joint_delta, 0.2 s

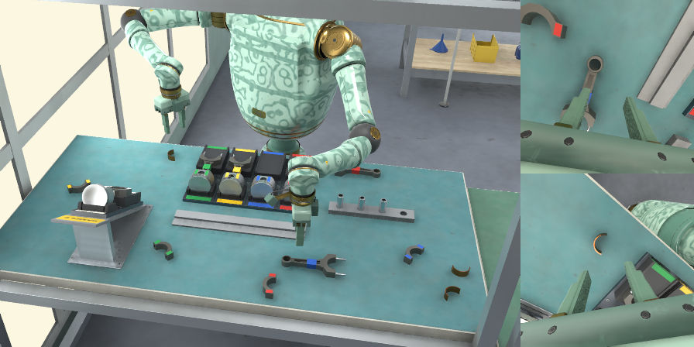R joints 86 51 -101 125 104 -93 24, 357 -197 130, -1 1 -100, -98 18 1, 50. L joints 40 42 -22 76 91 -125 -1, 496 428 84, 0 -1 -100, -79 -62 1, 50. Torso joints 400. Base. Camera 1541 1127 1152, -64 -51 -57, -63 78 1

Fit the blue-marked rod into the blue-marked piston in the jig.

R501502499497500499500500 L516498513424451550360500 B500500500
